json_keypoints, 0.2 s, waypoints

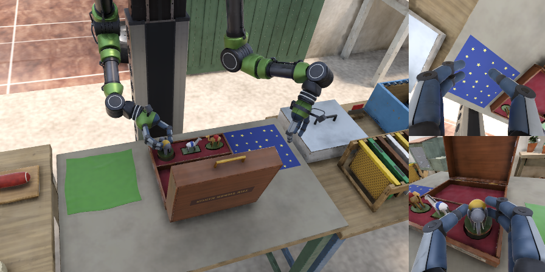R 362 -86 87, 91 35 -23, 37 -93 4, 27, tips 0 -21 145, 12 22 146, -12 22 147. L 483 370 134, 9 0 -100, 50 -87 5, 40, tips 0 29 145, 12 -28 147, -12 -28 147. Base. Camera 1184 -293 985, -65 28 -71, 32 94 9
{"right": {"points": [252.8, -128.0, 114.6, 353.3, -64.3, 86.5, 370.5, -107.6, 88.3], "thumb": [0.0, -21.5, 145.1], "index": [11.5, 22.5, 146.3], "middle": [-11.5, 22.1, 146.7]}, "left": {"points": [472.9, 370.4, 254.0, 498.5, 343.9, 135.9, 468.3, 396.2, 133.1], "thumb": [0.0, 29.1, 145.3], "index": [11.5, -28.4, 146.6], "middle": [-11.5, -28.3, 146.9]}, "base": [0.0, 0.0, 0.000]}

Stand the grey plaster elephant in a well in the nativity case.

{"right": {"points": [251.2, -126.5, 110.1, 354.3, -69.6, 82.2, 366.2, -99.4, 83.5], "thumb": [0.0, -6.6, 139.9], "index": [11.5, 9.6, 142.3], "middle": [-11.5, 9.2, 142.7]}, "left": {"points": [472.8, 370.4, 254.0, 498.4, 344.0, 135.9, 468.4, 396.1, 133.1], "thumb": [0.0, 29.7, 145.3], "index": [11.5, -28.2, 146.6], "middle": [-11.5, -28.1, 146.6]}, "base": [0.1, 0.0, 0.000]}
